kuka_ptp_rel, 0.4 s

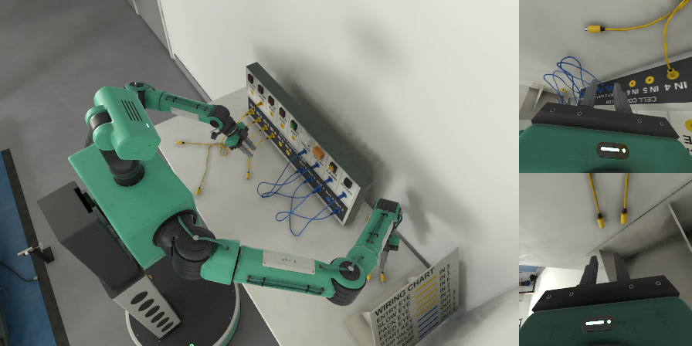R joints 76 50 -96 65 72 -107 154, 584 -554 906, -47 -43 -77, 67 -74 0, 30. L joints 53 49 -69 117 63 -53 3, 551 105 942, 32 -56 -77, 87 50 0, 31. Torso joints 693. Base. Camera -26 -627 2127, 37 43 -82, 77 -64 0

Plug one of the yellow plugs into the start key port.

R: PTP_REL {A1 0.01, A2 0.02, A3 0.00, A4 0.05, A5 0.00, A6 -0.01, A7 0.02}
L: PTP_REL {A1 1.72, A2 -0.45, A3 -1.12, A4 -4.18, A5 13.93, A6 -0.29, A7 -20.91}
